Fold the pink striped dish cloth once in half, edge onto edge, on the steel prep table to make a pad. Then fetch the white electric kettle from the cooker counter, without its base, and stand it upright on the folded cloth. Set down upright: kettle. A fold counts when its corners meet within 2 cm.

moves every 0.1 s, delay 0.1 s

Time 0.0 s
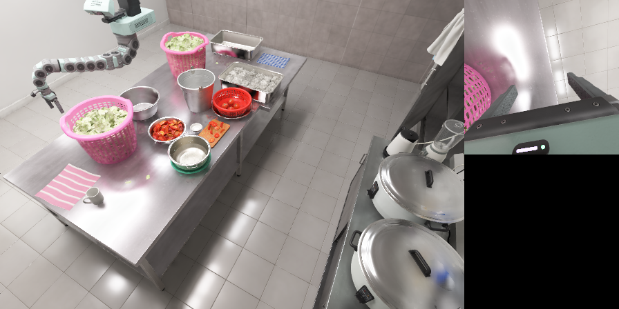C548 R163813643500600500413500548110e209736672

hold
R500498500
R500493500e500493500
R500486500e500486500
R499479499e500479500
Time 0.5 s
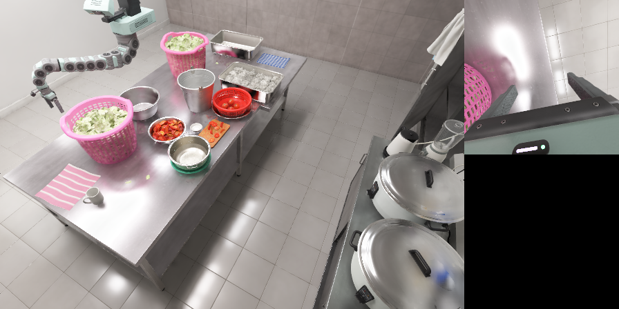C548 R163811643500600500412500548110e209735672

R500476500e500477500
R500475500e500477500
R500476500e500477500
R500477500e500476500
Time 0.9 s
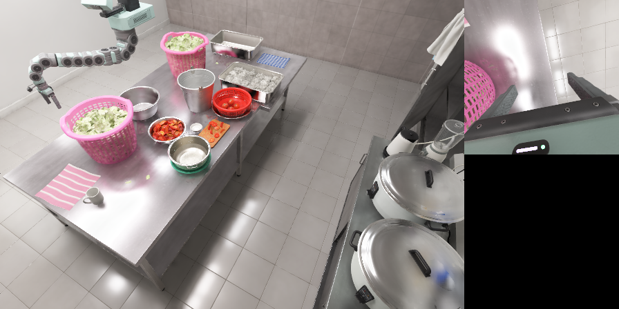C548 R163801642500600500412500548110e209726672

R500479500e500478500
R500480500e500480500
R500480500e500480500
R500480500e500480500
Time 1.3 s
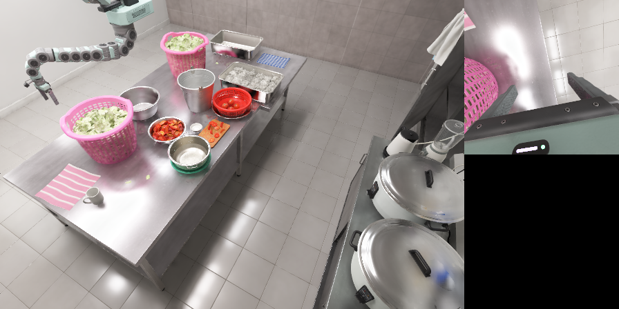C548 R163792643500600500412500548110e209717672

R500480500e500480500
R500480500e500480500
R500480500e500480500
R500480500e500480500
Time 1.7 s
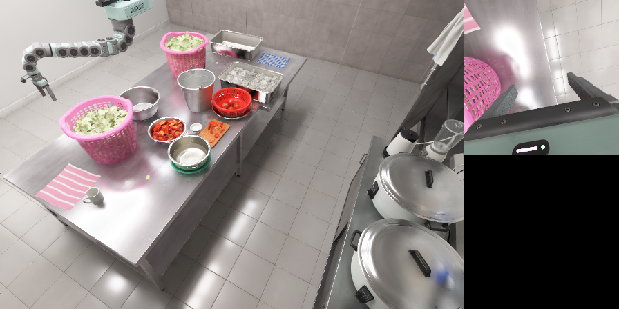C548 R163784642500600500412500548110e209708672

R500482500e500481500
R500487500e500485499
hold
hold
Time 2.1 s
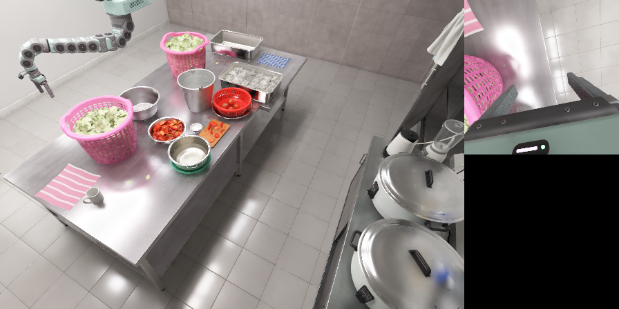C548 R163777642500600500412500548110e209701672

hold
hold
hold
hold
B502500501
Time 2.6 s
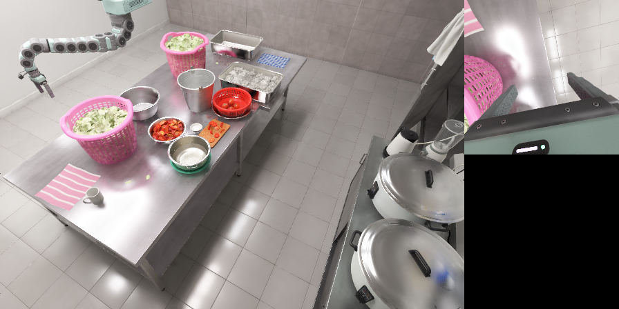C548 R163777642500600500412500548110e209700672

B507502503
B515504505
B523506508
B531508511
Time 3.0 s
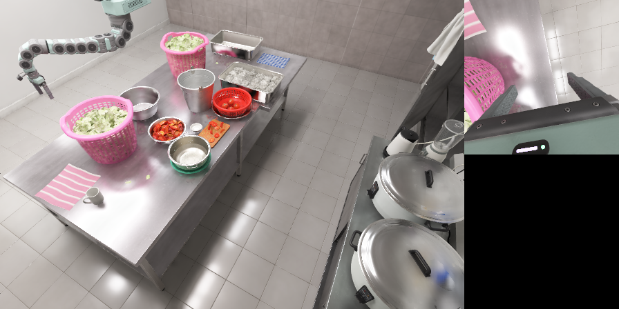C548 R164777637500600500412500547110e209700668

B538510513
B544512516
B549514518
B555515520
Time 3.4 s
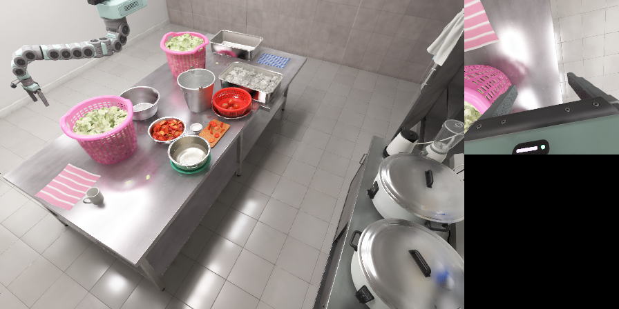C548 R166777613500600500410500543110e210700648

B559516521
B563517522
B565518523
B567519524
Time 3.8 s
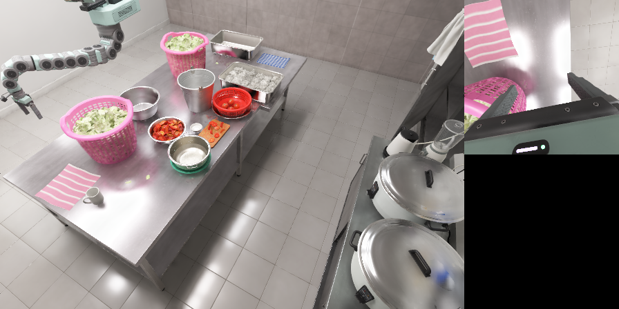C548 R171777578500600500407500538110e212700617

B568519525
B568519525
B567519524
B564518523
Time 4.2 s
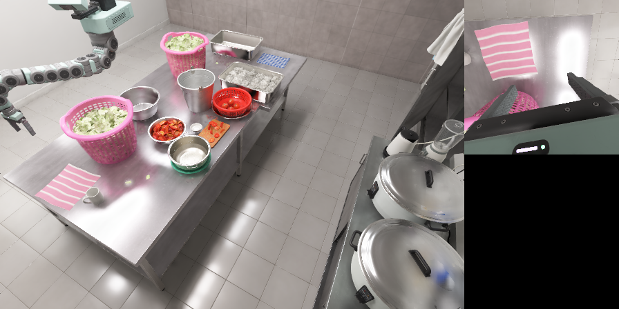C548 R179777538500600500405500530110e218700580

B561517522
B558516521
B554515519
B549513517
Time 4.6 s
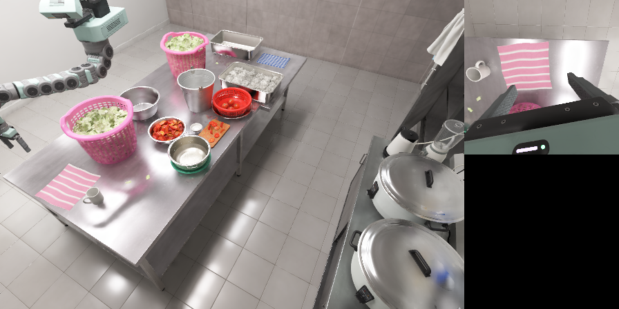C548 R190777503500600500403500524110e225700547

B542511515
B535510513
B529508511
B522506508
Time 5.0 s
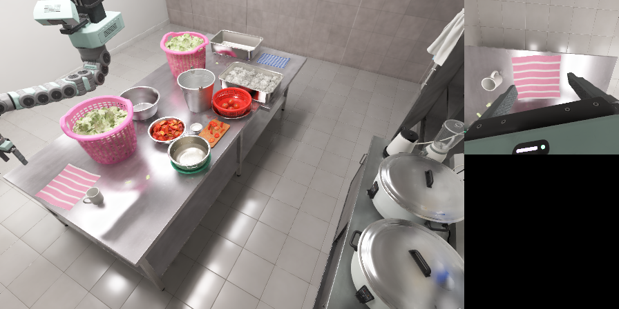C548 R198777480500600500402500520110e232700524

B513503505
B505501502
hold
hold
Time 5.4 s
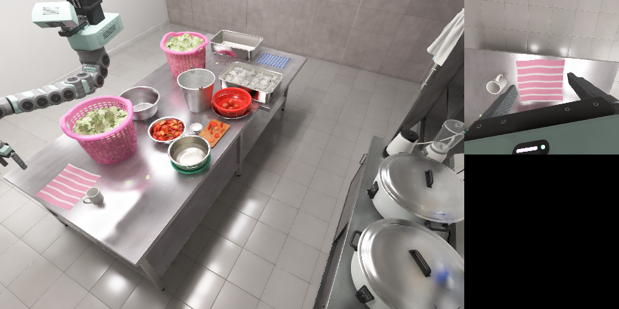C548 R200777474500600500402500519110e235700516

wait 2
R500501499
R502507496
R504519491500501501500
R509535485499502502500e508518492
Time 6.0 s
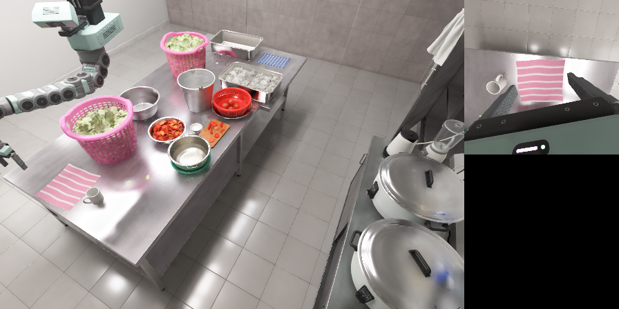C548 R200778473500600500402500518110e234701516

R515550481498502503500e512528491
R521563478497502503500e515533489
R527574480497502503500e516538490
R532576481496503502500e517538491
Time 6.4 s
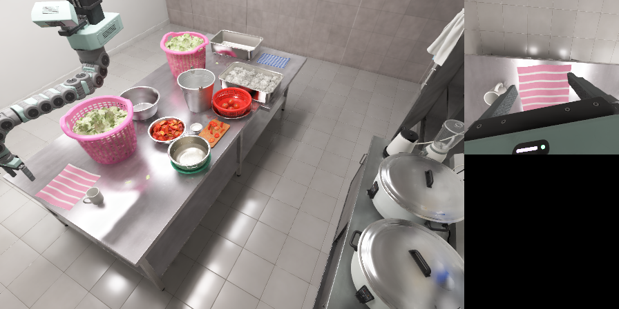C548 R207798467497600499402497521110e238712512

R538581489495504501500e520535493
R540576496495505500500e518529497
R540565499495504500500e517524498
R535558506496504499500e514523500
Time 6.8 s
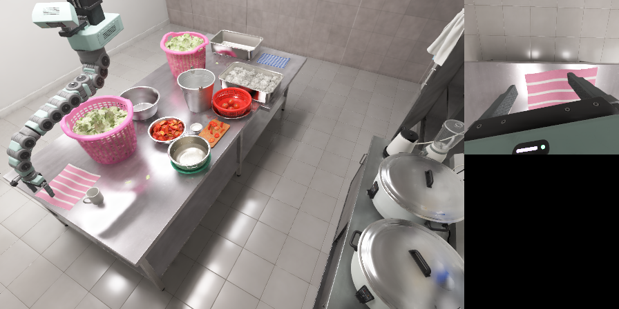C548 R222829461496600495404497526110e245730510

R529543506496503499500e511514501
R520528505497502499500
R510513503
R503504501
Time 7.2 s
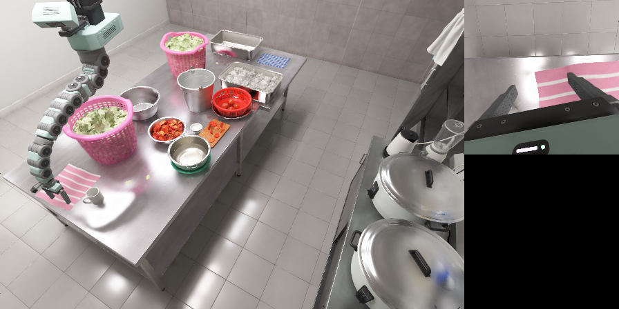C548 R234848464496600492405499531110e251739510

R500500500
hold
hold
hold
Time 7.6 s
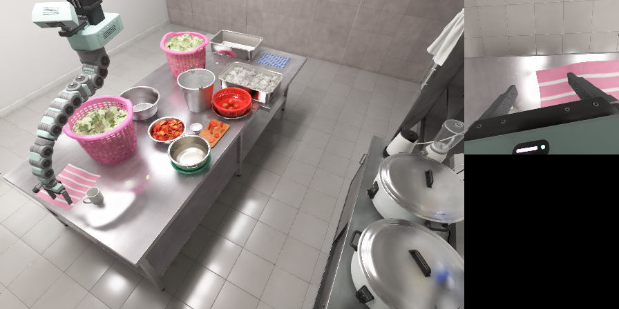C548 R234849464497600491405500531110e251739510

hold
hold
R500501501
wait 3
R500506499498500500477
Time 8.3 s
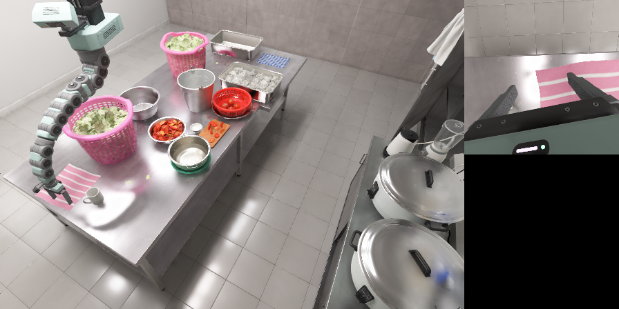C548 R234849464497600491405500531110e251739510

R500513499496500501460
R500517500495501501460
R500517500495501502460
R499516499495500502460
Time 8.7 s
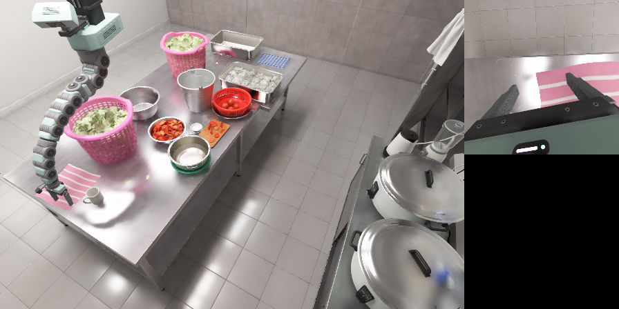C548 R235854464496599486405500531100e251741511

R500516499495500501460
R499517498495500501460
R499518498496500501460
R500518499497500501460
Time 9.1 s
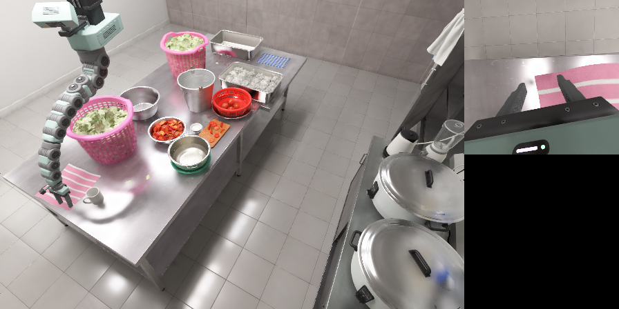C548 R234862463494598480405501531064e251747513

R500517501499501501464
R501512502
hold
hold
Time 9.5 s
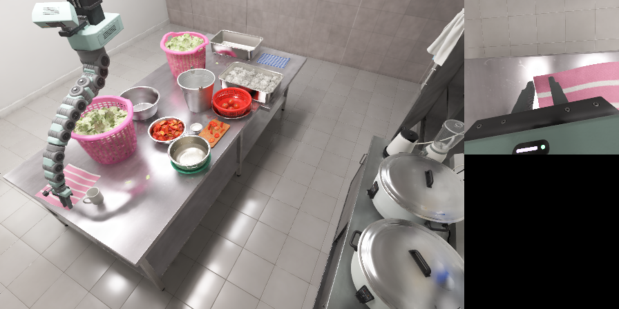C548 R234867464493598479405500532028e252755516

hold
hold
R500501500
R500503500
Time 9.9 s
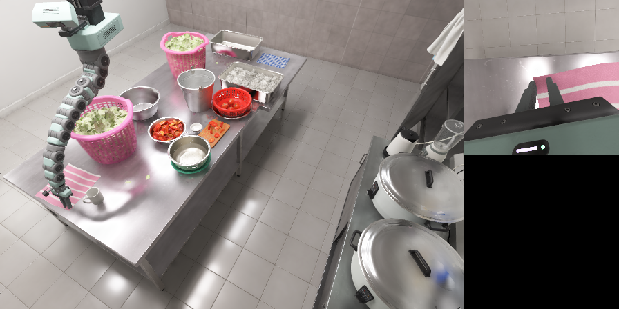C548 R234867464493597479405500532023e253755516

R500504500
R500504500
R500504500
R500503500
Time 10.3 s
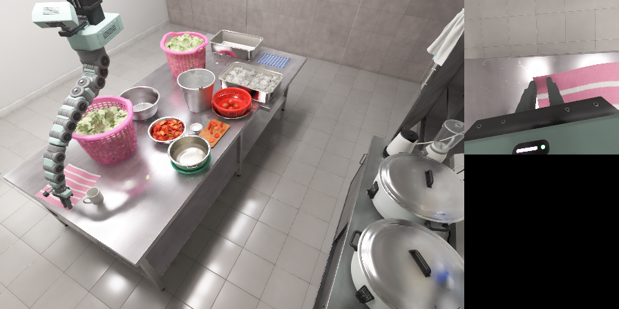C548 R234869464493598479405500532023e253758517

R500503499
R500503499499500500494
R499503501
R498502501500500500490
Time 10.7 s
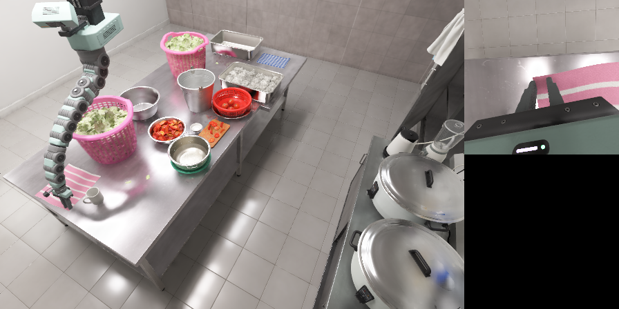C548 R234869463493597478405500532023e253759517

R497502502
R497502502500500500490
R497503502500500500493
R497503502
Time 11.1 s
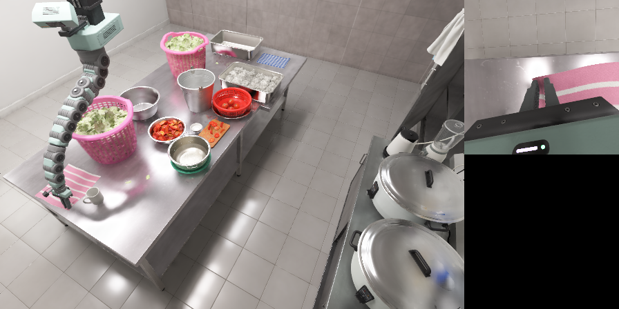C548 R234869464493597478405501532013e252759517

R496503502
R496502502500500500493
R497502502500500500495
R498503502
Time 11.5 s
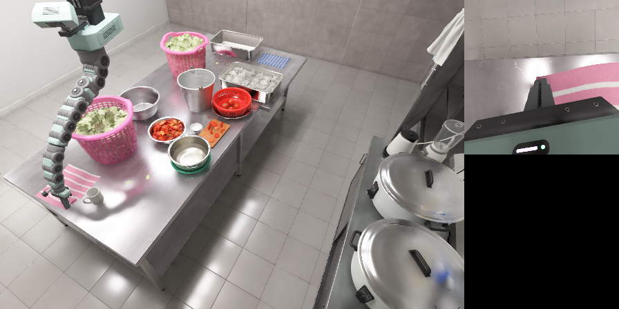C548 R232869464493597478405501532003e251759518

hold
hold
hold
R494492504502500500500
R488480506504500500500
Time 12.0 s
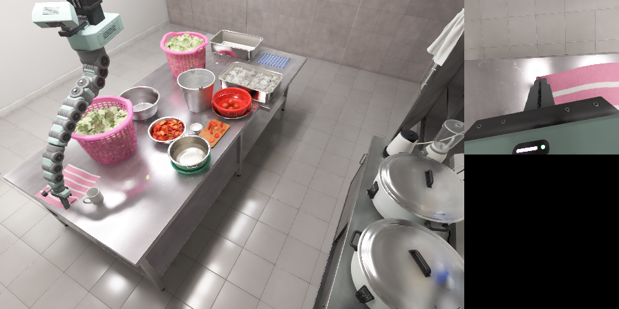C548 R232869464493597478405501532003e251759518

R480465506506501499495
R477459510507501498500
R470457512507502498500
R467461515507502498500
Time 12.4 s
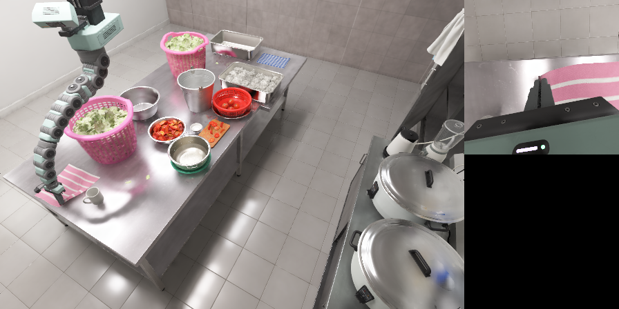C548 R225857467494599484406500533003e245745515

R464464515506502499500
R461468516505502499500
R456478517503502500500
R453491519500502501500
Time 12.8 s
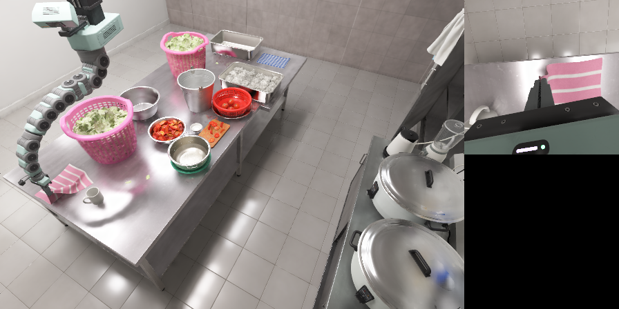C548 R211842473496600492407499535002e235732516

R455509520497502503500
R457522517495502504500
R463532515494502506500
R468536513493502507500
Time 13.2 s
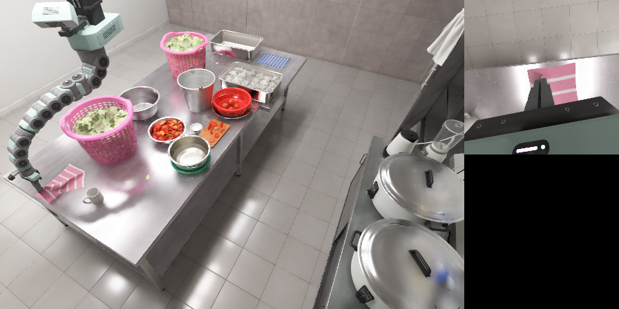C548 R192844481493599490407497538002e224737523

R479531510493501506500
R485523506494501505500
R493512502
hold
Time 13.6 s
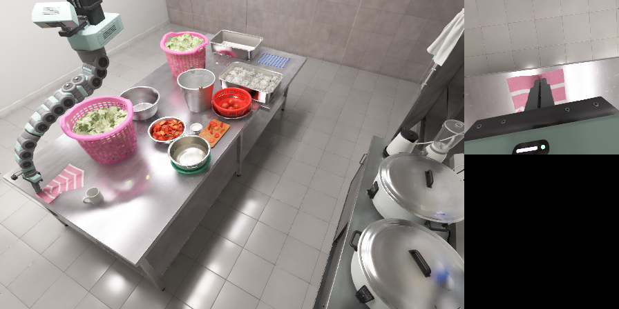C548 R182856485486597482409494540002e220748530

hold
hold
hold
hold
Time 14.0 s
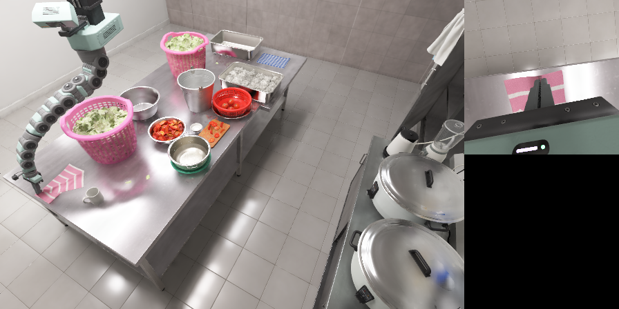C548 R181858485485597481409493540002e221749530

R500500500
R497503501499500501500
R493509503497500503500
R490515505496500504500
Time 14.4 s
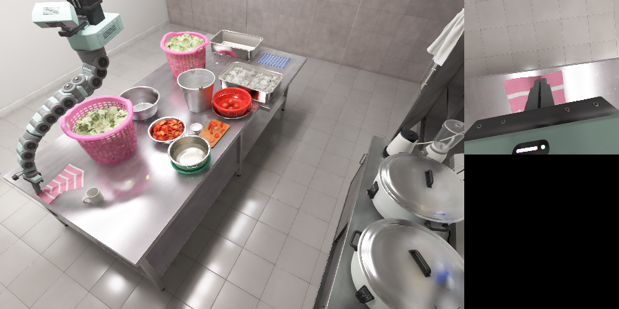C548 R181858485484597480409493540002e221750531

R488518505495500505500
R487517504494500506500
R489515504495500505500
R493510503497500503521
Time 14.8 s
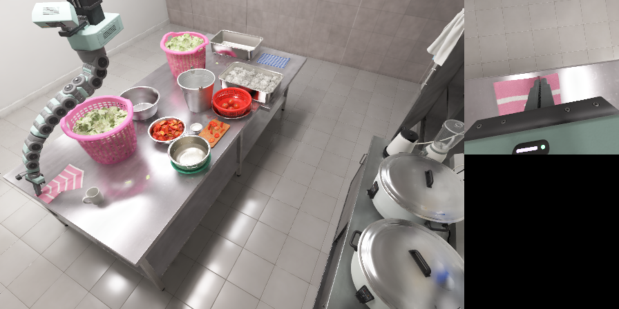C548 R176865487478594474409490541002e220756535

R497504502498500502500
hold
hold
hold
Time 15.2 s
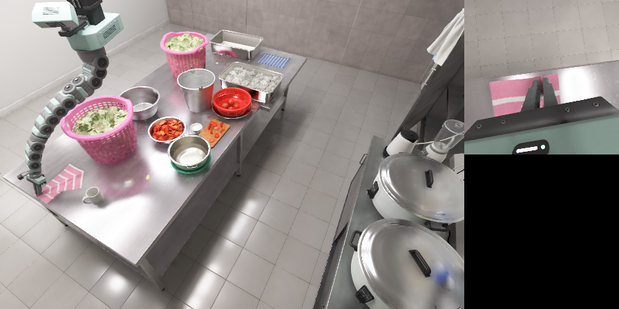C548 R175867488476593472409489541014e219758536

hold
R499493500502500499500
R499480501504501497500
R502467500507502494500
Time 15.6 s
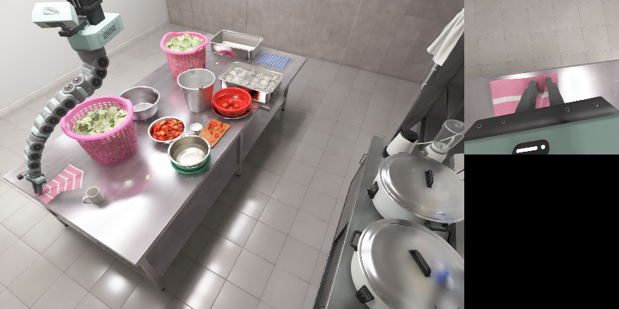C548 R175865488476593473409489541023e219757536

R510459501510505491500
R526465504512508490500
R541479506512512491500
R552491507512515491500
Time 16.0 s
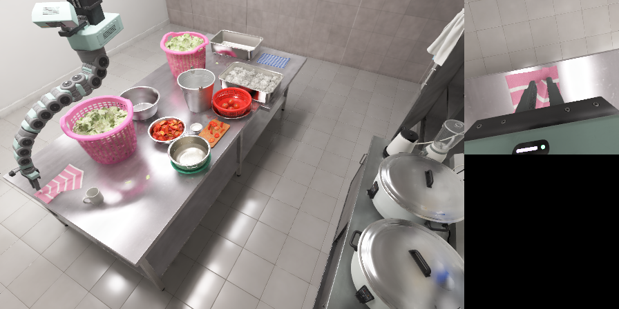C548 R181851489485598486412493547023e219741529

R557498509512516492500
R557499507512516493500
R558499507512516493500
R557499507511516493500
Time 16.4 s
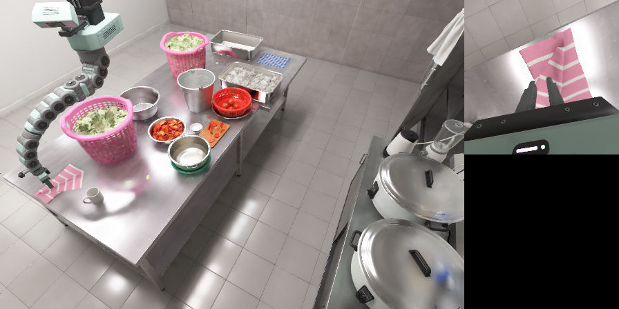C548 R205850492495600504424493565023e231736521

R557499507511516492500
R551499506510514493500
R540499504508511495500
R525499502505507497500
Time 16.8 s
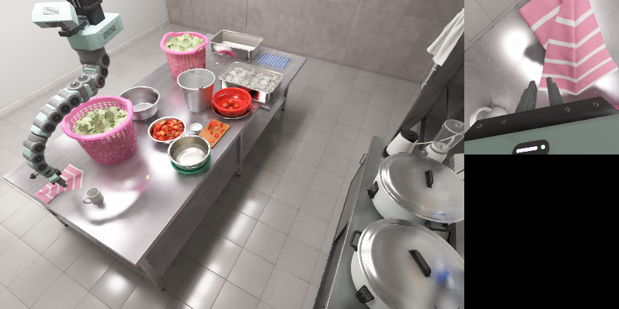C548 R226849495506598518438490578023e242737515

R511500501502503498500
hold
hold
hold
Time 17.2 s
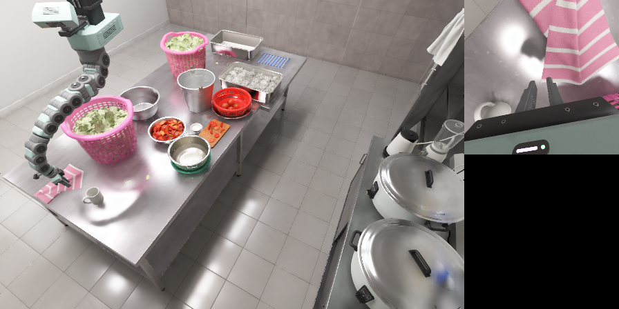C548 R230849496509598520441489580023e244737514

R503507505499504499500
R505515510498509498500
R506522516496513497500
R506526518495516497500
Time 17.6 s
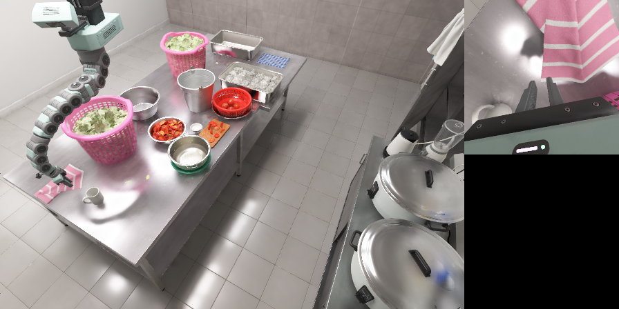C548 R232853498512598517448491585023e243739515

R507529520495517497500
R507529516495515497500
R505526510497509498500
R502521505498504500500
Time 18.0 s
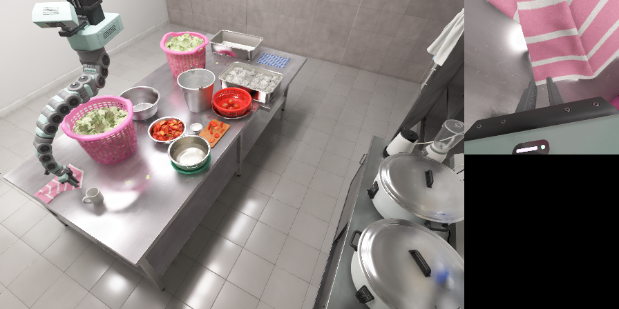C548 R235865506519598508468499595023e238744522

R501512500
hold
R500502500
hold
hold
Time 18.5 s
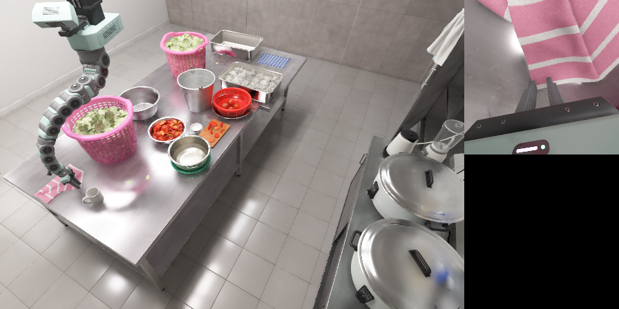C548 R235869506519598506469500595023e238749523

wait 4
R500502501501500500494
R500502502
R500502503500500500490
R500502504
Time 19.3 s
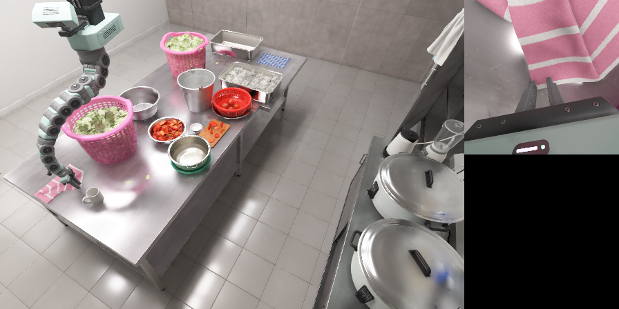C548 R235869506519598506469500595020e238749523

R500502505500500499492
R499502505501500499496
R499502505501500500497
R500503504
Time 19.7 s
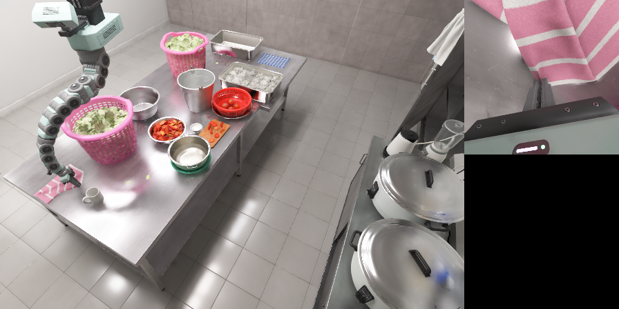C548 R234869507519598506469500595005e237748524

R500503504
R499502505
hold
R500503503
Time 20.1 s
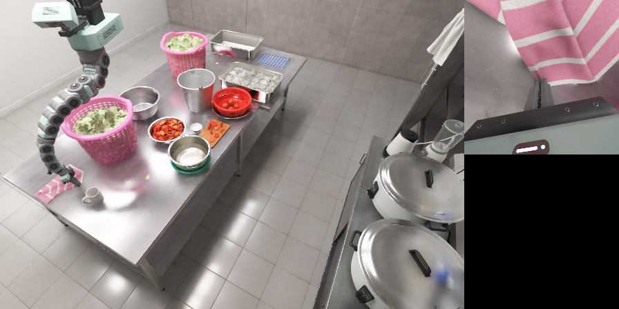C548 R234869508519598506470500595002e237748524

hold
hold
R499493505504498500500
R496481508509497499500
R492466509514496499500
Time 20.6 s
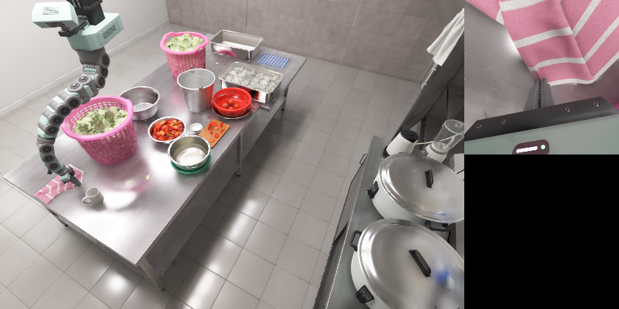C548 R234869509519598508469498595002e237747524

R488458512516494499500
R483456519515490496500
R477458524511488493500
R472465527507486490500
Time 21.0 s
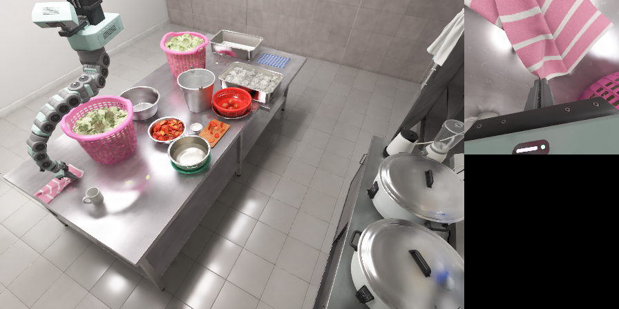C548 R230853514520594527460483590002e237739520

R472473528503485488500
R472484530500485488500
R473493531497486489500
R475507531495486490500
